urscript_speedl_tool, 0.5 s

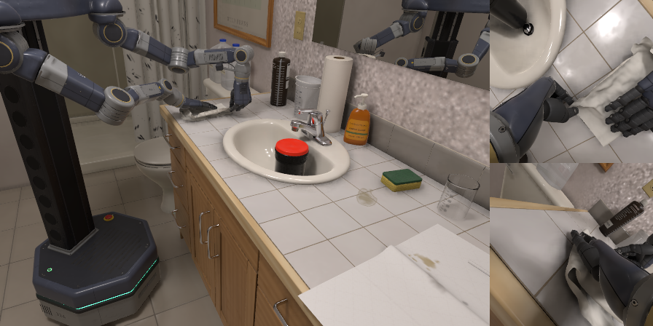R -197 560 1375, 22 97 13, 66 -25 71, 31, tips 56 104 74, 27 145 95, 4 153 102, -18 145 98, -40 123 85. L -40 495 1371, -32 78 54, -31 -63 72, 0, tips 15 -40 125, 18 -53 126, 6 -45 62, -10 -42 56, -22 -42 51. Camera 1324, 2 49 87, 100 -3 0

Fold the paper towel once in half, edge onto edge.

speedl(in_tool([0.000, 0.000, 0.000, 0.00, 0.00, 0.00]), a=5) # right
rq_move(178) # right
set_thumb([0.000, 0.000, 0.000]) # right
set_index([0.000, 0.000, 0.000]) # right
set_middle([0.000, 0.000, 0.000]) # right
set_ring([0.000, 0.000, 0.000]) # right
set_little([0.000, 0.000, 0.000]) # right
speedl(in_tool([0.002, 0.036, -0.022, -0.50, 0.00, -0.04]), a=5) # left
rq_move(255) # left
set_thumb([0.000, 0.000, 0.000]) # left
set_index([0.000, 0.000, 0.000]) # left
set_middle([0.000, 0.000, 0.000]) # left
set_ring([0.000, 0.000, 0.000]) # left
set_little([0.000, 0.000, 0.000]) # left
